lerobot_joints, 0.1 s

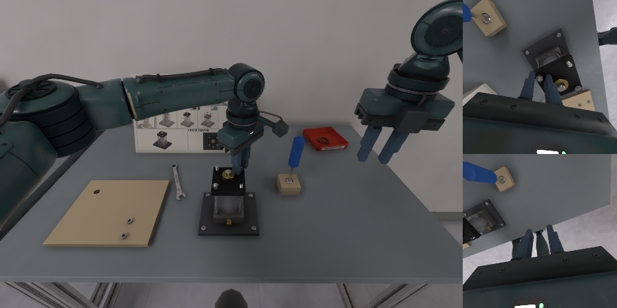R joints 102 58 -80 107 102 -107 -119, 420 -274 257, 0 0 -100, -17 -99 0, 28. L joints 97 6 -93 72 97 -90 115, 499 -23 159, 0 1 -100, -75 66 1, 20. Torso joints 356. Base. Head 0 38. Camera 116 0 497, 79 0 -62, 0 -100 0
{"right_j1.pos": 102.0, "right_j2.pos": 58.4, "right_j3.pos": -80.1, "right_j4.pos": 106.9, "right_j5.pos": 102.3, "right_j6.pos": -107.2, "right_j7.pos": -119.2, "right_grip.pos": 26, "left_j1.pos": 96.7, "left_j2.pos": 5.9, "left_j3.pos": -93.2, "left_j4.pos": 71.7, "left_j5.pos": 97.2, "left_j6.pos": -90.1, "left_j7.pos": 114.5, "left_grip.pos": 18, "t1.pos": 356.1, "forward.pos": 0.0, "left.pos": 0.0, "turn_left.pos": 0.0, "pan.pos": 0.0, "tilt.pos": 38.0}

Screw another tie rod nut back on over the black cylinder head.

{"right_j1.pos": 102.0, "right_j2.pos": 58.4, "right_j3.pos": -80.1, "right_j4.pos": 106.9, "right_j5.pos": 102.3, "right_j6.pos": -107.2, "right_j7.pos": -119.2, "right_grip.pos": 26, "left_j1.pos": 96.8, "left_j2.pos": 5.9, "left_j3.pos": -93.3, "left_j4.pos": 72.0, "left_j5.pos": 97.1, "left_j6.pos": -89.9, "left_j7.pos": 130.7, "left_grip.pos": 18, "t1.pos": 356.2, "forward.pos": 0.2, "left.pos": 0.0, "turn_left.pos": 0.0, "pan.pos": 0.1, "tilt.pos": 37.9}
